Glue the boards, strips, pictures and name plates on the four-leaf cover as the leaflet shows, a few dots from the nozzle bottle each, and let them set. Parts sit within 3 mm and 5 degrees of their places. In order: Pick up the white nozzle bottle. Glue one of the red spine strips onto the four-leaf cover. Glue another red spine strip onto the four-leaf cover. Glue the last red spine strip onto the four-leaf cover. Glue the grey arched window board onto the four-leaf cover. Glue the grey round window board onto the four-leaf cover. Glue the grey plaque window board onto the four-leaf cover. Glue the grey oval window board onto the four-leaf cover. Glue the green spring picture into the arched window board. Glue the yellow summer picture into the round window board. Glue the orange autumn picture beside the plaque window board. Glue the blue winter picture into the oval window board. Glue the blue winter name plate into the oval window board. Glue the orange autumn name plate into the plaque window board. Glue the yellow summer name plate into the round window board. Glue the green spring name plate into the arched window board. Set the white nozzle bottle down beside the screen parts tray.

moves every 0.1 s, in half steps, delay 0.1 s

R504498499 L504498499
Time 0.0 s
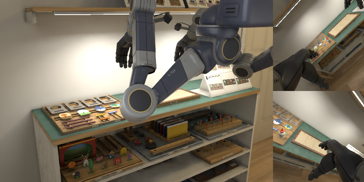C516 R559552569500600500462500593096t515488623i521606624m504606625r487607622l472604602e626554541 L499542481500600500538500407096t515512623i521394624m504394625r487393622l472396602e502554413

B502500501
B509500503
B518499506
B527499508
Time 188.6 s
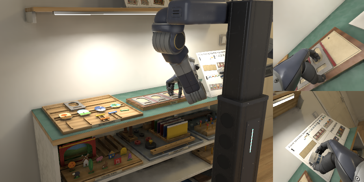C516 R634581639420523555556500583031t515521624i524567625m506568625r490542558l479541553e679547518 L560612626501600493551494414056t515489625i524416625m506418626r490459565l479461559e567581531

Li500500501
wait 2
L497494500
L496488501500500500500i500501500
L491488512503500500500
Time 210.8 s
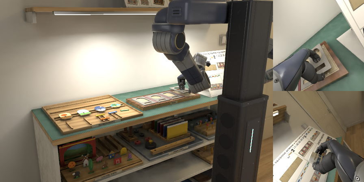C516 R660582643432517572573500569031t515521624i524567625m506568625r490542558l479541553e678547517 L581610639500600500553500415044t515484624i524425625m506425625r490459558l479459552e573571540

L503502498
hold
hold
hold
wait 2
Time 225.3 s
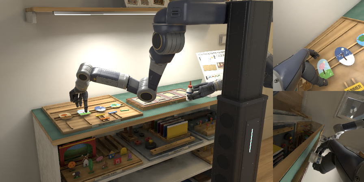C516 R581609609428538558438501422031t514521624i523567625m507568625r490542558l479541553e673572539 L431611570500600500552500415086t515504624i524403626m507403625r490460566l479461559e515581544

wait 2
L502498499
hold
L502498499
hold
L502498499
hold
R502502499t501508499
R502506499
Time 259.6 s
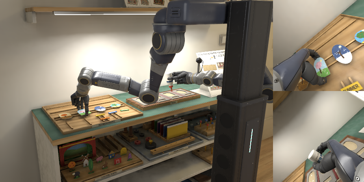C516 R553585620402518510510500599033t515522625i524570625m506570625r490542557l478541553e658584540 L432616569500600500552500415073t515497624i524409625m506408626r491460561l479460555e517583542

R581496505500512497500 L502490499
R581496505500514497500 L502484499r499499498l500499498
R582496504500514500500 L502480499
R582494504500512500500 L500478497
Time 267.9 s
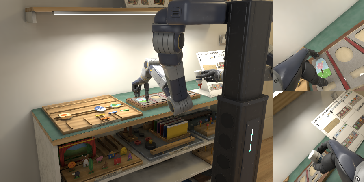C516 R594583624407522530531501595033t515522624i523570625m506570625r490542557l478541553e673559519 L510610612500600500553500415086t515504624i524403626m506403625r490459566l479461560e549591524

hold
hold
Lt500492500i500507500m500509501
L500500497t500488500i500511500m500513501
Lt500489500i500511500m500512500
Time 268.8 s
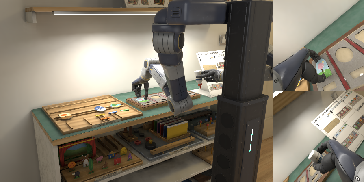C516 R594583624407522530531501595033t515522624i523570625m506570625r490542557l478541553e673559519 L510610612500600500553500415046t515485625i524422626m506425626r490459566l479461560e549591524

Lt500491500i500513500m500508500
Lt500490500i500506500m500506500
Lt500495500i500503500m500501500
Lt500497499i500504499m500505499r500500499l500500499
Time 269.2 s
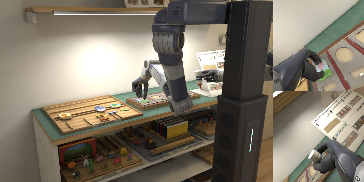C516 R594583624407522530531501595033t515522624i523570625m506570625r490542557l478541553e673559519 L510610612500600500553500415026t515474625i524432626m506433626r490459566l479461560e549591524

Lt500497500i500503500m500502500r500501500l501500500
Lt500497499i500503499m500502499
Lt500493499i500503499m500502499r500500498l500500498
Lt500499500i500499500m500499500r500499500l499500500
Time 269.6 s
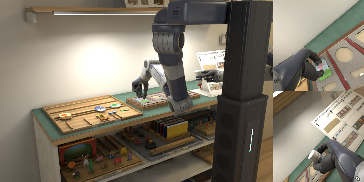C516 R594583624407522530531501595033t515522624i523570625m506570625r490542557l478541553e673559519 L510610612500600500553500415021t515472624i524436625m506436625r490460566l479461560e549591524

Li500499501
Lr500500501l500500501
hold
L500500497
L500504497
L500506497
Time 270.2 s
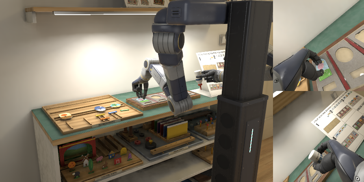C516 R594583624407522530531501595033t515522624i523570625m506570625r490542557l478541553e673559519 L510610612500600500553500415021t515471624i524435626m506435625r490460566l478461559e549591524

L500506497
L499504498
hold
hold
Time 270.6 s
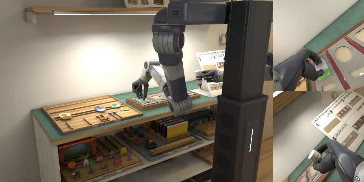C516 R594583624407522530531500595033t515522624i523570625m506570625r490542557l478541553e673559519 L510612612500600500553500415021t515471624i524435626m506435625r490460566l478461559e549591523

hold
L500500497
hold
L500502497
L500504497
Rt502508499
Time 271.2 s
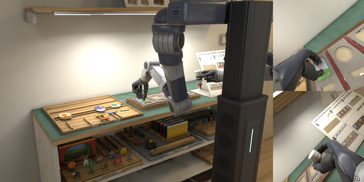C516 R594583624407522530531500595033t515522624i523570625m506570625r490542557l478541553e673559519 L510612612500600500553500415021t515471624i524436626m506435625r490460566l478461559e549591523

L500504497
Li500500499
hold
hold
hold
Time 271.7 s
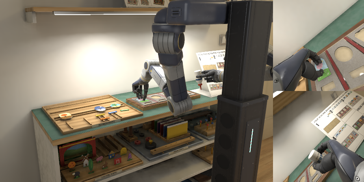C516 R594583624407522530531500595033t515522624i523570625m506570625r490542557l478541553e673559519 L510612612500600500553500415020t515471624i524436625m506435625r490460566l478461559e549591523

L499496498
L499492498
hold
Li500500501
hold
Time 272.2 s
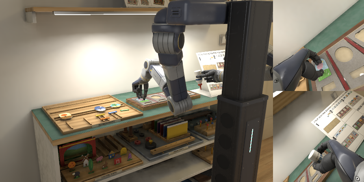C516 R594583624407522530531500595033t515522624i523570625m506570625r490542557l478541553e673559519 L510611612500600500553500415021t515471624i524435626m506435625r490460566l478461559e549591523

hold
L499488496t500509500i500491500m500491500
L496478495t500518500i500483500m500483500
L481474491t500522500i500479500m500480500
R496498498 L464478485i500484500m500484500
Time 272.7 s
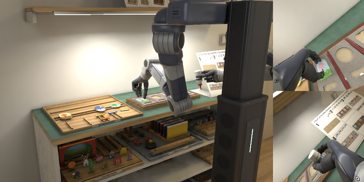C516 R594583624407522530531501595033t515522624i523570625m506570625r490542557l478541553e673559519 L508608612500600500553500415050t515486625i524420626m506420625r490460566l478461559e549590525

R483498498500498500500 L452484479t500509500
R468498497501496502500 L447490475
R449500495501494502500 L445494476
R435500496501490502500t500508499 L445494476
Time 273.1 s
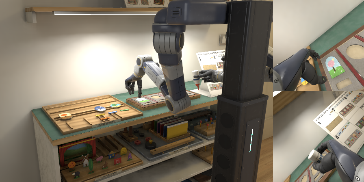C516 R587583624406521528529500596033t515522624i523570625m506570625r490542557l478541553e671564521 L497605607500600500553500415068t515495624i524412626m506411625r490460566l478461559e547590527

R428498496501488502500 L447496475
R425498496501490502500 L449500475
R424498494501490502500 L450504473e490498507
R422500493502488503500 L450506470
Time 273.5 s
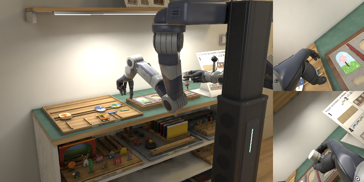C516 R572583623404519521522500598033t515522625i523570625m506570625r490542557l478541553e668572527 L487605603500600500553500415068t515495625i524412626m506411625r490460566l478461559e544590529

R424504494502488503500 L451508471
R424504499501488502500 L451512471
R424508502500488503500 L457512475
R424510504500488503500 L463512477
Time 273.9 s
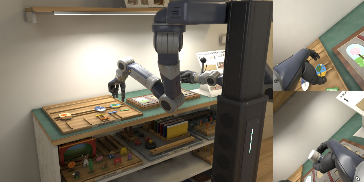C516 R555584623402517512512499599033t515522625i523570625m506570625r490542557l478541553e660581536 L476607597500600500553500415068t515495625i524412626m506411625r490460566l478461559e542590530

R425512506500488503500 L476514485
R428512504500488503500 L488514491
R435512503501490502500 L496508495
R446514505501492502500
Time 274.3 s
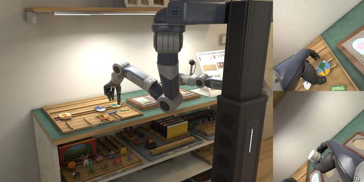C516 R537587624401514502502500600033t515522625i523570625m506570625r490542557l478541553e648590550 L471611594500600500553500415068t515495625i524412626m506411625r490460566l478461559e540590529

R465518503
R484520499500498500500
R497512500
hold
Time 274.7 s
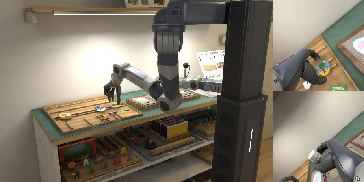C516 R531591625401514500500500600033t514522625i523570625m506570625r490542557l478541553e644592552 L471611594500600500553500415068t515495625i524412626m506411625r490460566l478461559e540590529

hold
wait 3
L504500499
hold
L502498499
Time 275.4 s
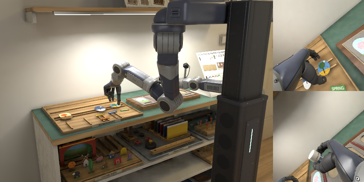C516 R532591625401514500500500600033t514522625i523570625m506570625r490542557l478541553e644592552 L472611594500600500553500415068t515495625i524412626m506411625r490460566l478461559e540591529

hold
hold
L502502499
L503504498
L503508498
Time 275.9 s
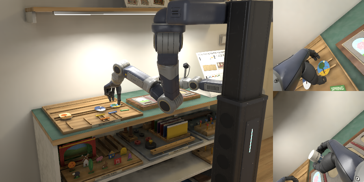C516 R532591625401514500500500600033t514522625i523570625m506570625r490542557l478541553e644592552 L472611594500600500553500415068t515495625i524412626m506411625r490460566l478461559e540591529

R500500497 L503510498
R500502497 L504512499
R499506498 L502512499
R499510498 L500512497
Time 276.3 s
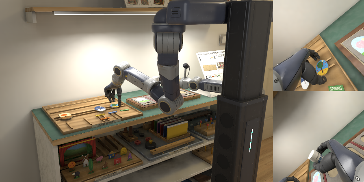C516 R532592625401514500500500600033t515522625i523570625m506570625r490542557l478541553e644592552 L473613595500600500553500415068t515495625i524412626m506411625r490460566l478461559e540591527

R500512497 L500510497
R500510497 L502508499
R502508499 L502506499
hold
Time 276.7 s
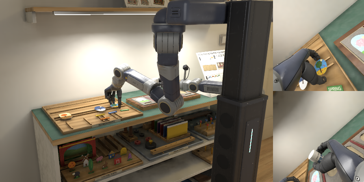C516 R531594625401514500500500600033t514522625i523570625m506570625r490542557l478541553e644592552 L472616594500600500553500415068t515495625i524412626m506411625r490460566l478461559e540592526

hold
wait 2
R500498497
R500492497
R499486496
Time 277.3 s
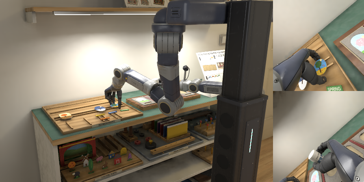C516 R531594625401514500500500600033t514522625i523570625m506570625r490542557l478541553e644592552 L473616594500600500553500415068t515495625i524412626m506411625r490460566l478461559e540592525

R490486490t502508499
R480490483
R477498482
R481504484
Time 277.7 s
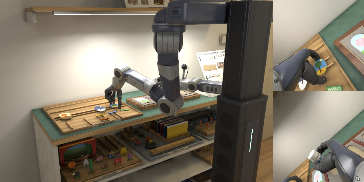C516 R528593622401514500500500600033t515522625i523570625m506570625r490542557l478541553e640593550 L473616594500600500553500415068t515495625i524412626m506411625r490460566l478461559e540592525

R489508488
R496510495
R500508497
hold
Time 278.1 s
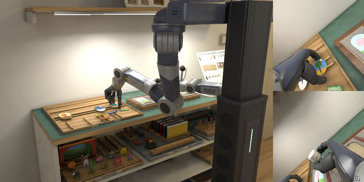C516 R526595621401514500500500600033t515522625i523570625m506570625r490542557l478541553e639593548 L472616594500600500553500415068t515495625i524412626m506411625r490460566l478461559e540592525

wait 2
R502498499
hold
R502492499
R500488500
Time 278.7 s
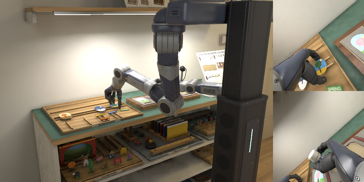C516 R526595621401514500500500600033t515522625i523570625m506570625r490542557l478541553e639593549 L472616594500600500553500415068t515495625i524412626m506411625r490460566l478461559e540592525

R500488507
R500490517
R498492521
R498498524
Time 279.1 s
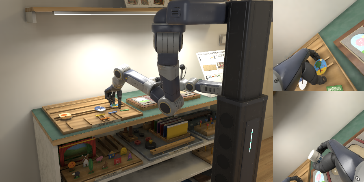C516 R526592624401514500500500600033t515522625i523570625m506570625r490542557l478541553e638593552 L472616594500600500553500415068t515495625i524412626m506411625r490460566l478461559e540592525

R498504521
R499508516
R502510509
R503508500
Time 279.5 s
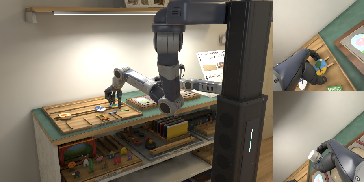C516 R525594629401514500500500600033t515522625i523570625m506570625r490542557l478541553e638594555 L472616594500600500553500415068t515495625i524412626m506411625r490460566l478461559e540592525

R503506498
hold
Rt500508498
hold
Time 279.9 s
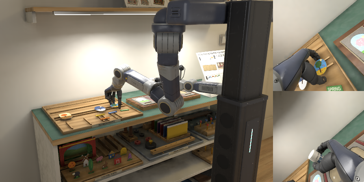C516 R526595629401514500500500600033t515522625i523570625m506570625r490542557l478541553e638594555 L473616594500600500553500415068t515495625i524412626m506411625r490460566l478461559e540592525

hold
hold
hold
hold
R500484497 Lt500495500i500503500m500505500
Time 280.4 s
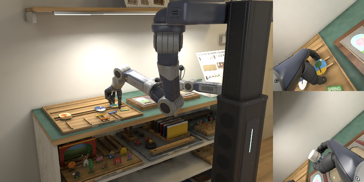C516 R526595629401514500500500600033t515522624i523570625m506570625r490542557l478541553e638594555 L472616594500600500553500415068t515495625i524412626m506411625r490460566l478461559e540592525

R504468499
R524460499500504500500e518496501 Lt500495500m500505500
R548462497500506500500 Lt500496500i500503500m500505500
R569472499500510500500 Lt500496500i500503500m500505500
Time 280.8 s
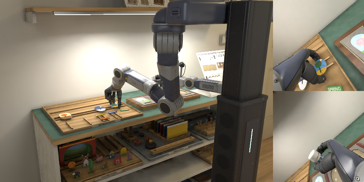C516 R529589629401515502502500600033t515522624i523570625m506570625r490542557l478541553e642593555 L472616594500600500553500415059t515490625i524415626m506416625r490460566l478461559e540592525

R580486498499512498500 Lt500496500i500503500m500505500
R580494498499512498500 Lt500501500i500504500m501500500
R578496497500512497500 Li500504500m500499500
R579496499500512497500 Li500504500
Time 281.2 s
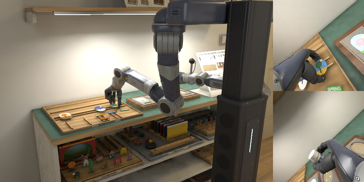C516 R546586629402516511511500599033t514522624i523570625m506570625r490542557l478541553e653588546 L473616594500600500553500415056t515490625i524419626m506419626r490460566l478461559e540592525

R579494499500510500500 Lt500498500i500500499m500501500
R579492499500510500500 Lt500492499i500501499m500504499r500500499l501500499
R579492499500512497500 Lt500491499i500502499m500505499r500500497l501500497
R579494499500512497500 Li500504500
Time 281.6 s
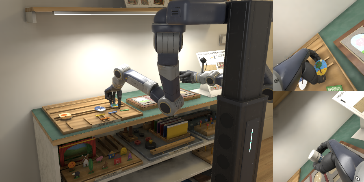C516 R562585630403517518518500598033t514522624i523570625m506570625r490542557l478541553e660582539 L473616594500600500553500415055t515489624i524419625m506419625r490460566l479461559e540592525

R579494499499512498500 L500498497t500493500i499505500m500505499r500500497
R579494499499512498500 L499494498r500500497l500500498
R578494497500512497500 L499490498l500500498
R579494499500512497500 L500484497t501492500i500503500r500500497l500500498e504496512
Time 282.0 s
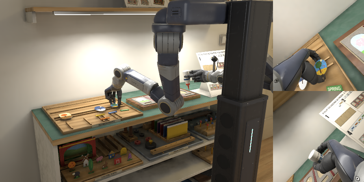C516 R582584630406520528528500596033t514522624i523570625m506570625r490542557l478541553e669570528 L472615594500600500553500415054t515489624i523420625m506420625r490460561l479461556e540592526

R578494497500512500500 L502480499l500499498
R577496500500512500500 L500478500
R577496500499512498500 L499478498r500499498l500499498
R570496500500512497500 L499478498
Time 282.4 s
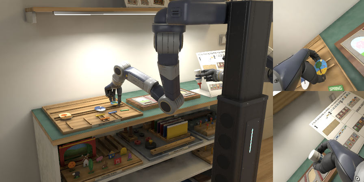C516 R597583630409521535536500593033t514522624i523570625m506570625r490542557l478541553e673562522 L473612594500600500553500415053t516489625i524420625m506420625r490460559l479460554e540591528

R560494500500510497500 L502480499
R547494500500508500500 L500484497r499498499l500499500
R533496498500506500500 L500488497
R518498497
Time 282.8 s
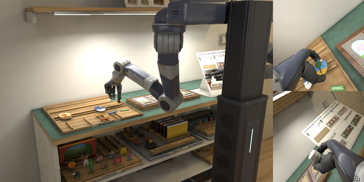C516 R612582631412522542543500590033t514522624i523570625m506570625r490542557l478541553e675553517 L473607594500600500553500415053t516489625i524420625m506420625r490458557l478459552e540590531

hold
hold
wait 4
R498498497
hold
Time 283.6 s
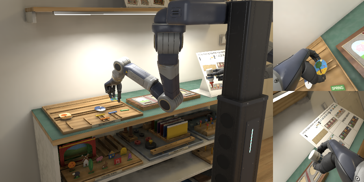C516 R613582631413522543544500590033t514522624i523570625m506570625r490542557l478541553e675553517 L473607595500600500553500415053t516489625i524420625m506420625r490458557l478458552e540590531

Rt502507499
hold
L503498500
L518498507
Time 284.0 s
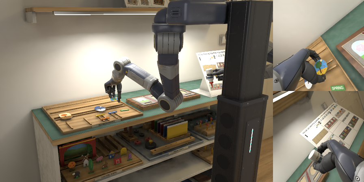C516 R613582631413522543544500590033t515522624i523570625m506570625r490542557l478541553e675553517 L473607595500600500553500415053t516489625i524420625m506420625r490458557l478458552e540590531

L534496515
L552494526
L569494536
L580494540501502502500e526500491
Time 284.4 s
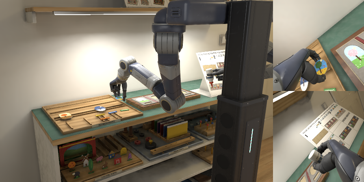C516 R613582631413522543544500590033t515522624i523570625m506570625r490542557l478541553e675553517 L484606601500600500553500415053t516489625i524420625m506420625r490458557l478458552e543590528

L581492542
L581494542
L581498542
L581502542
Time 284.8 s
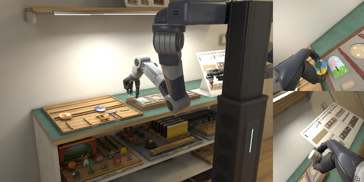C516 R613582631413522543544500590033t515522624i523570625m506570625r490542557l478541553e675553517 L502606610499600500552501415053t516489625i524420625m506420625r490458557l478458552e548590528

L581504542
L583506541
L581506539e527486510
L573506535
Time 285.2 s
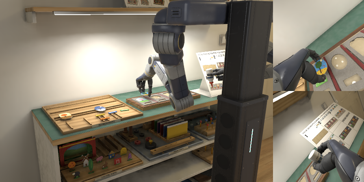C516 R613582631413522543544500590033t515522624i523570625m506570625r490542557l478541553e675553517 L520607620499600500552500415053t516489625i524420625m506420625r490458557l478458552e553588529

L564506530
Rt500507499 L544512519
L526516511
L511508504
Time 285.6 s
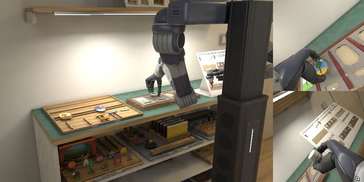C516 R613582631413522543544500590033t515522624i523570625m506570625r490542557l478541553e675553517 L530610625499600500552500415053t516488625i524420625m506420625r490458557l478458552e556586530

L503502500
hold
Lt499492499i499504500m500503500
hold
hold
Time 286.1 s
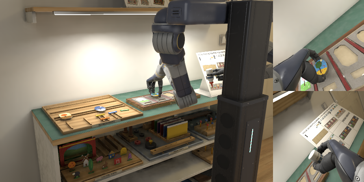C516 R613582631413522543544500590033t515522624i523570625m506570625r490542557l478541553e675553517 L531610626499600500552501415053t515488625i524420625m506420625r490458557l478458552e556586530

hold
hold
L498498497
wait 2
L499498496
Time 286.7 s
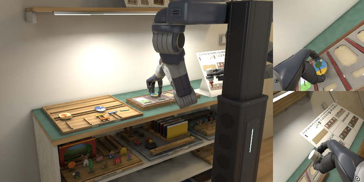C516 R613582631413522543544500590033t515522624i523570625m506570625r490542557l478541553e675553517 L531610625499600500552501415053t514488624i523420626m506419626r490458557l478458552e556586530

Lt501493499m500505499
hold
L500502497
L500504497500498500500
L500504497500496500500
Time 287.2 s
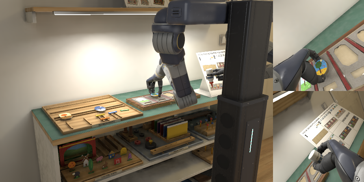C516 R613582631413522543544500590033t515522624i523570625m506570625r490542557l478541553e675553517 L531610625499600500552501415053t515489624i523420626m506420625r490458557l478458552e556586530

L500504497
L500502497500498500500
L500502497
hold
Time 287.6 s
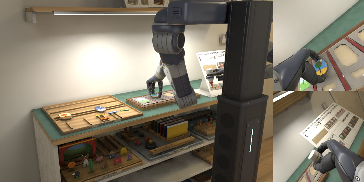C516 R613582631413522543544500590033t515522624i523570625m506570625r490542557l478541553e675553517 L531611625499600500554500416053t515489624i523420626m506420625r490458557l478458552e556586530

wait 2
L499498498
Lt502492500
hold
L499500498
hold
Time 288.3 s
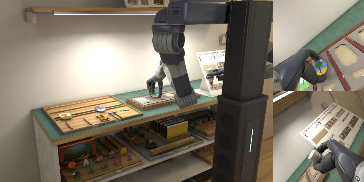C516 R613582631413522543544500590033t515522624i523570625m506570625r490542557l478541553e675553517 L531611625499600500554500416053t516489624i523420626m506420625r490458557l478458552e556586530

hold
hold
Lt500496500i500502500m500502500
Lt499500500i500501500m500501500
Lt500501500i500498500m500498500
